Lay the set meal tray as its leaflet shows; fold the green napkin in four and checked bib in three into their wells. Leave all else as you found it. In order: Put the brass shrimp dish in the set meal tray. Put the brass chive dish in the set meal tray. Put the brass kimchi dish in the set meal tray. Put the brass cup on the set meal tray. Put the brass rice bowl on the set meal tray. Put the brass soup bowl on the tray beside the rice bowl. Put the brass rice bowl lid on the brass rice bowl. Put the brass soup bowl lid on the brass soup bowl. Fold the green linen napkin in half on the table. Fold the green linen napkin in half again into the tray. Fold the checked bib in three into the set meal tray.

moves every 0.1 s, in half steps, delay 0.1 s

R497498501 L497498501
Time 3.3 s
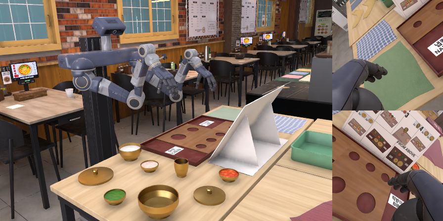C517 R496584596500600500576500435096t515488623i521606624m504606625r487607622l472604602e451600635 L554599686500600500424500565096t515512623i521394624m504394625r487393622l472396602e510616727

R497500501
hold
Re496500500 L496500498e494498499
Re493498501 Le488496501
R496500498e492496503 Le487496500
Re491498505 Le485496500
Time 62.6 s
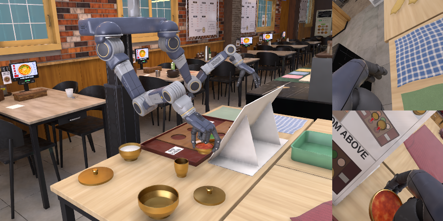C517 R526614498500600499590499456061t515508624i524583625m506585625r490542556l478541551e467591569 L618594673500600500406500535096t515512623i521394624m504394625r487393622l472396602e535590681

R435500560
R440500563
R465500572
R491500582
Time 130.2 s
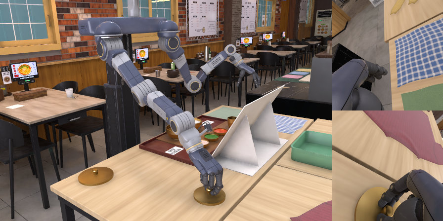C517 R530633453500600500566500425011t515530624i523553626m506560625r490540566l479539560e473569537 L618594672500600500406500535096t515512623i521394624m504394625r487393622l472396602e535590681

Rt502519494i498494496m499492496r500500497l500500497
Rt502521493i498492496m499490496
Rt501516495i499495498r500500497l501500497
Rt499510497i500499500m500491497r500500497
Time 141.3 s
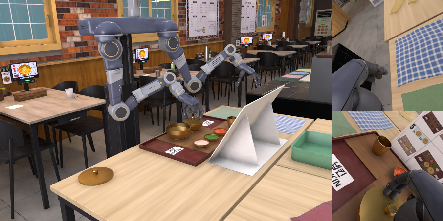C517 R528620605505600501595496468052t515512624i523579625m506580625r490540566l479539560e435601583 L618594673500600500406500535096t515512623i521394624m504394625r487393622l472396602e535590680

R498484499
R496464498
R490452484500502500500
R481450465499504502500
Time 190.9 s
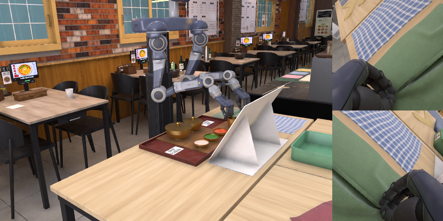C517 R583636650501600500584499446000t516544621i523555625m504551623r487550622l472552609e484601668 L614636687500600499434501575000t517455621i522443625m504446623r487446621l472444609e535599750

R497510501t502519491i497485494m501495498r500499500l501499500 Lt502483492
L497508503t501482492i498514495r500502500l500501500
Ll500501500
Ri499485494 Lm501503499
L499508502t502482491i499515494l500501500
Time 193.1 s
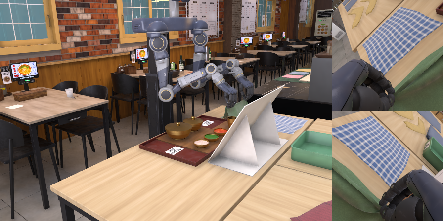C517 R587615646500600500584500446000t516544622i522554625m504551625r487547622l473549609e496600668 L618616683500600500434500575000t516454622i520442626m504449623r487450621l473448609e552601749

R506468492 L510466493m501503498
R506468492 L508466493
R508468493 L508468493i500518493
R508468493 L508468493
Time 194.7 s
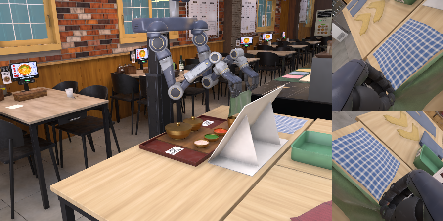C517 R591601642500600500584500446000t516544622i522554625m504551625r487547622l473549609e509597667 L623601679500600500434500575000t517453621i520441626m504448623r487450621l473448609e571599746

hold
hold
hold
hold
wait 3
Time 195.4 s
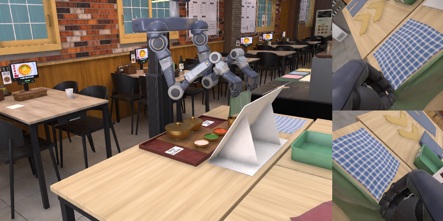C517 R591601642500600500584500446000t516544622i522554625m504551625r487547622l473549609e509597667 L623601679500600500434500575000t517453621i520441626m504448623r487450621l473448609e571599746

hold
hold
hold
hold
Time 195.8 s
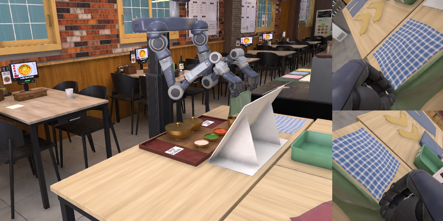C517 R591601642500600500584500446000t516544622i522554625m504551625r487547622l473549609e509597667 L623601679500600500434500575000t517453621i520441626m504448623r487450621l473448609e571599746

hold
hold
hold
hold
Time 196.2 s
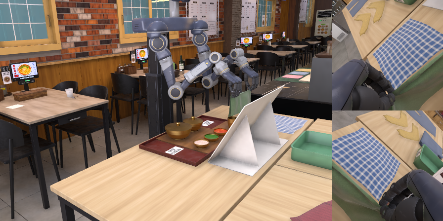C517 R591601642500600500584500446000t516544622i522554625m504551625r487547622l473549609e509597667 L623601679500600500434500575000t517453621i520441626m504448623r487450621l473448609e571599746

hold
hold
L497498501
hold
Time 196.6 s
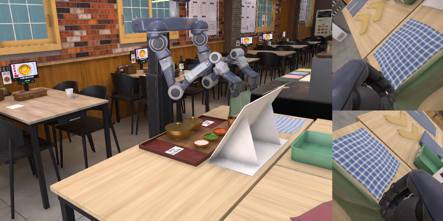C517 R591601642500600500584500446000t516544622i522554625m504551625r487547622l473549609e509597667 L623601679500600500434500575000t517453621i520441626m504448623r487450621l473448609e571599746

hold
hold
hold
hold
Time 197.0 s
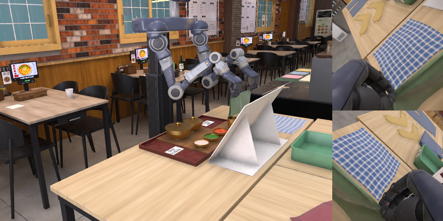C517 R591601642500600500584500446000t516544622i522554625m504551625r487547622l473549609e509597667 L623601679500600500434500575000t517453621i520441626m504448623r487450621l473448609e571599746

hold
hold
hold
hold
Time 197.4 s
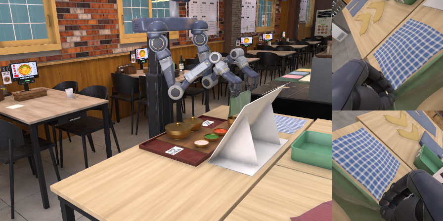C517 R591601642500600500584500446000t516544622i522554625m504551625r487547622l473549609e509597667 L623601679500600500434500575000t517453621i520441626m504448623r487450621l473448609e571599746

hold
hold
hold
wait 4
Le494502493
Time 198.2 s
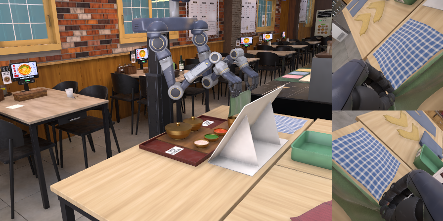C517 R591601642500600500584500446000t516544622i522554625m504551625r487547622l473549609e509597667 L623601679500600500434500575000t517453621i520441626m504448623r487450621l473448609e571599746

hold
R496502500 L497502501e488502492
R496508500 L499508502e485502493
R496514500 L495514502
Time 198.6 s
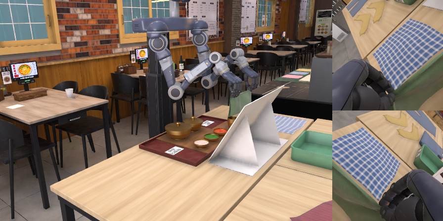C517 R591601642500600500584500446000t516544622i522554625m504551625r487547622l473549609e509598667 L623601679500600500434500575000t517453621i520441626m504448623r487450621l473448609e569600745

R492520503 L492518503
R487518509 L488518508
R483514514 L483516514
R480512515 L481510518
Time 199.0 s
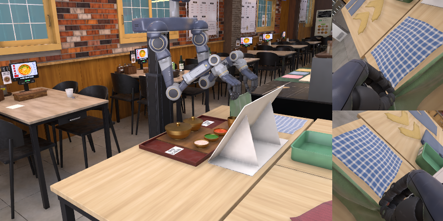C517 R590605643499600500584500446000t516544622i522554625m504551625r487547622l473549609e504599667 L622606680499600500434500575000t517453621i520441626m504448623r487450621l473448609e563601746

R479512517 L480510519
R478510519 L480510519
R476510518 L480510519
R477512516499500497500 L478512519499500497500
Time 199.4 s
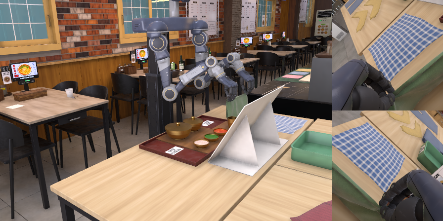C517 R585608647500600500584500446000t516544622i522554625m504551625r487547622l473549609e498600668 L618608684500600500434500575000t517453621i520441626m504448623r487450621l473448609e555601748

R479514517 L479514517497500497500
R481516518499500497500 L482516516497498497500
R482518516497502497500 L482518516497498497500
R481520513497502497500 L480518515497500497500
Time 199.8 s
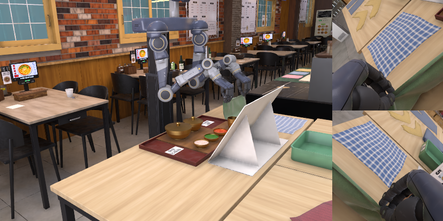C517 R581611651502600499584498446000t516544622i522554625m504551625r487547622l473549609e490601668 L614611688502600498433503575000t517453621i520441626m504448623r487450621l473448609e544600751

R481520513497500497500 L480518515496500498500
R481518513498500495500 L480518515495500497500
R480516515498500495500 L483520514495500496500
R480516515497500497500 L483520514497498497500
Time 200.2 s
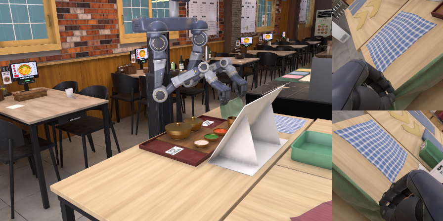C517 R578616654505600497583494445000t516544622i522554625m504551625r487547622l473549609e482601667 L610616691504600495434507575000t517453621i520441626m504448623r487450621l473448609e532597753

R482518516497500497500 L483518514497498497500
R482520516495502496500 L483518514495500496500
R482520516496502494500 L482518516495500496500
R482520516498500495500 L481518518495498496500
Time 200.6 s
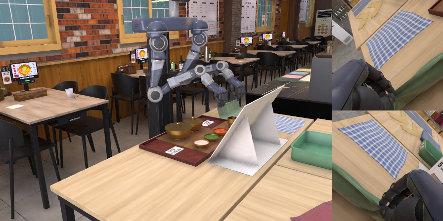C517 R574620657508599494583490445000t516544622i522554625m504551625r487547622l473549609e474600666 L606620694507599492433511574000t517453621i520441626m504448623r487450621l473448609e522593755

R482518516498500495500 L482518516495498496500
R483518514495500496500 L482518516495500496500
R483520514495500496500 L482518516495500496500e470476528
R484520517496502494500 L482518516495498496500e473476534
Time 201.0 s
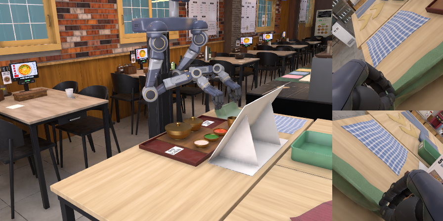C517 R571624660512599492582485445000t516544622i522554625m504551625r487547622l473549609e467599665 L603624697510599489433515573000t517453621i520441626m504448623r487450621l473448609e514588759

R482520516496502494500 L482518516495498496500
R482520516496500494500 L482520516495500496500
R482518516496500494500 L483520514495500496500
R481516518496502494500 L484518517495500496500
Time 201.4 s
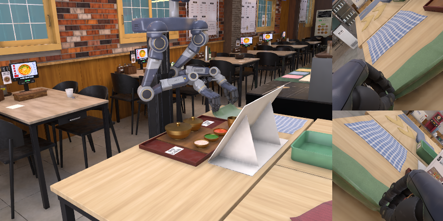C517 R567629663517598489581480445000t516544622i522554625m504551625r487547622l473549609e461597663 L599628700513598485433520572000t517453621i520441626m504448623r487450621l473448609e508583765

R478516519 L481516518495500496500
R482514516497500497500 L482512516495498496500
R485512513497500497500 L484510515495498496500
R487508509497500497500e492496488 L486508511
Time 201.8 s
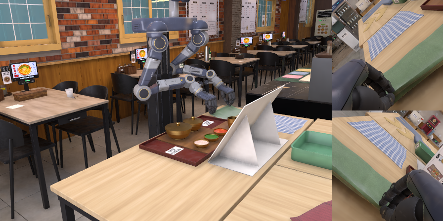C517 R563632666520597486580476445000t516544622i522554625m504551625r487547622l473549609e458596661 L595632703517597482433525570000t517453621i520441626m504448623r487450621l473448609e505577771

R490506507 L491508509
R494504504 L496504505
hold
L499500502
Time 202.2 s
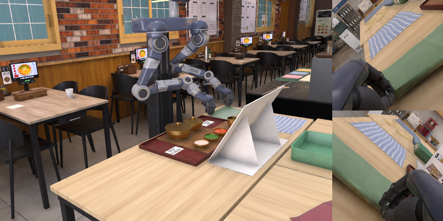C517 R562633668521597486580474445000t516544622i522554625m504551625r487547622l473549609e457595659 L594633705517597481434525570000t517453621i520441626m504448623r487450621l473448609e504576773

hold
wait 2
L500500500499500497500
hold
L499500502500500500500
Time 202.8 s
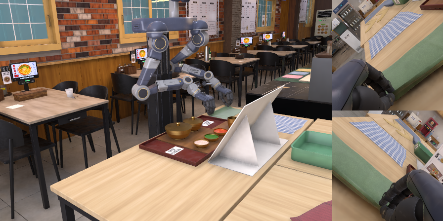C517 R562633668521597486580475445000t516544622i522554625m504551625r487547622l473549609e457595659 L594633705518597481434526570000t517453621i520441626m504448623r487450621l473448609e504576773

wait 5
R499498502t502516493i498487495m501497498r500503500l499503501 L498498499t501487493i500515494m500501499r500498501l499497500
R497496501t501500499i499500499m500508500r499511501l498510502 L498496499t499503500i500503498m500492501r500490501l498491501
R497494501t500483502i499514500m500513500r499521500l499521501 L497494501t498521503i500490499m500483502r500479501l498483501
R497494501t499478503i499517500m500518501r500522500l500523500 L497494503t498526504i500487500m500482502r500484500l499482500
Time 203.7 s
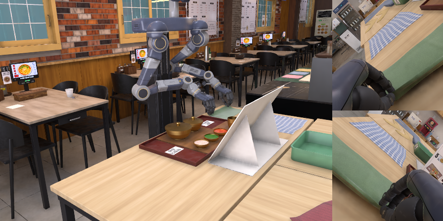C517 R561633668521597486580475445000t515543622i522555625m504554624r487553622l471555610e457595659 L594632705518597481434526570000t517454621i521441625m504444624r487444622l471442610e504575773

R497494503t499478503i499517500m500516501l501516499 Lt498524503i500486500m500486501r500491499l501487499
R498494504t499489501i500508500r501508499l501507499 L497496501t499512501i500493500m500494500r500494499l501492499
R499496502m500504500l501502499 Lt500503500i500498500l501497499
L500498500
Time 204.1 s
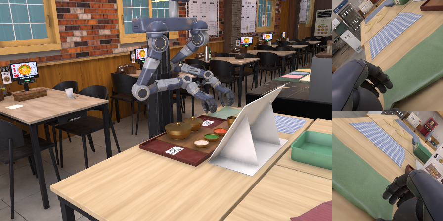C517 R561631668521597486580475445036t515521625i521573625m504572625r487572622l472574610e457595659 L593632705518597481434526570037t515479625i521428625m504428625r487429622l472426609e504575773

L500498500r500499500
hold
R500498500t500497500i500503500m500504500r500504500l500504500 L500498500t500504500i500497500m500496500r500497500l501496500
R500488500t500492500i500508500m500508500r500508500l500507500 L500488500t500508500i500492500m500492500r500492500l501492500
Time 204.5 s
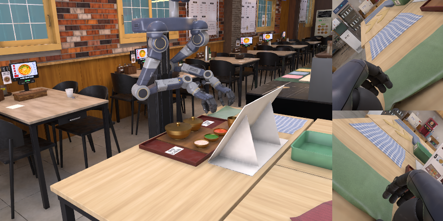C517 R561631668521597486580475445037t515521624i521573625m504572625r487573621l472575609e457595659 L593631705518597481434526570036t515479625i521428625m504427625r487427622l472426609e504575773

R500476500i500507500 L500474500500502500500l500492500
R503466497499494502500l500505500 L498466499502508501500
R510464493500486504500 L501464498505514503500
R518474490501478507500 L503472497507522503500
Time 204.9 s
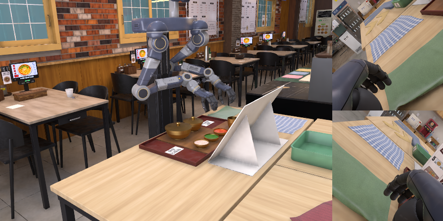C517 R562626667520597486582475448052t515513624i521580625m504580625r487581621l472582609e457595660 L593626705517597481437525573051t515486625i521420625m504420625r487419621l472417609e505576774

R521486488502474510500 L504486495507526503500e540534505
R523494484502472510500 L505492494509528504500e545538498
R521494483502472510500 L507490494509528504500
R519494482503472508500 L505490494509530504500
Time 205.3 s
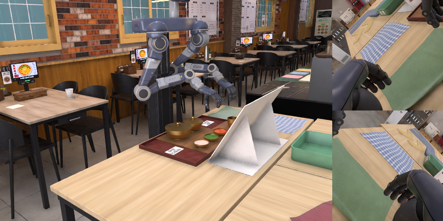C517 R566623665515598491592482465052t515513624i521580625m504580625r487581621l472583609e460597662 L594622704511598485452518586052t515486625i521420625m504420625r487419621l472417609e514583774

R519494482503470508500 L505492494509530504500
R521494483502470510500 L505492494510528502500
R520496485502472510500 L504492495510528502500
R520494485502472510500 L504494495509530504500
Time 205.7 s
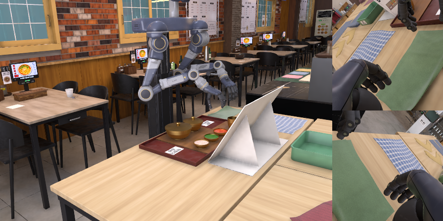C517 R571622661510599496598490486052t515513624i521580625m504580625r487581621l472583609e468599665 L595621703506599490472511595052t515486625i521420625m504420625r487419621l472417609e525591770

R519494482502470510500 L503494495509530504500
R520494485502470510500 L503492495509528504500
R519496487500472509500 L503492495509528504500
R519496491501472507500 L496496494507530503500
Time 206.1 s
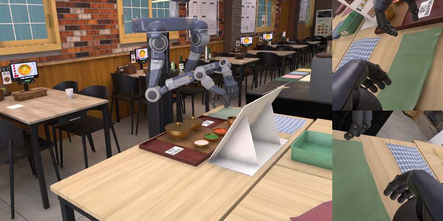C517 R575621658503600499600497508052t515513624i521580625m504580625r487581621l472583609e481601668 L596619702501600496493504600052t515486625i521420625m504420625r487419621l472417609e536597762

R520498494500470504500 L490498493504530502500
R518500499499470502500 L486500492503530499500
R517500506500470500500 L484502492501530498500
R517502506500470500500 L482504492500530500500
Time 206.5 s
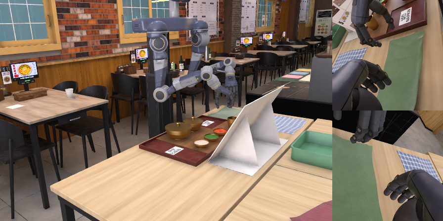C517 R580621657500600500595500530052t515513624i521580625m504580625r487581621l472583609e491601669 L594619700500600500516500599052t515486625i521420625m504420625r487419621l472417609e541599758

R517504506500470500500 L484504492500530500500
R520504505500470500500 L484502492500530500500
R520502505500470500500 L483502494500530500500
R517502506500470500500 L483504494500530500500
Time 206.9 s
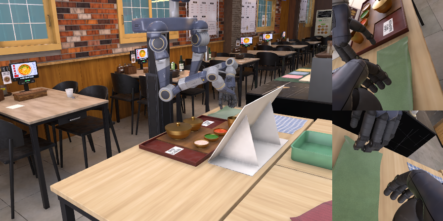C517 R584622658500600500586500551052t515513624i521580625m504580625r487581621l472583609e500600669 L591620699500600499539501592052t515486625i521420625m504420625r487419621l472417609e545600755

R516504508500470500500 L482504492500530500500
R520506514500470500500e541488501 L474508484500530500500
R526512521500472500500 L467516476500526500500
R530520531500480500500 L465522466500518500500
